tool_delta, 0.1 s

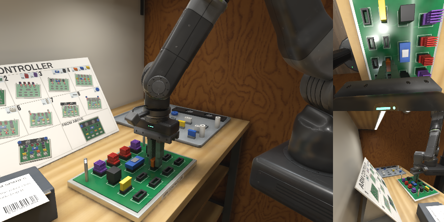R -17 334 572, 0 100 0, -85 0 53, 11. Base. Camera 375, 1 32 95, 100 -4 0

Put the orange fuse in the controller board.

R500500499500500500513 B500500500
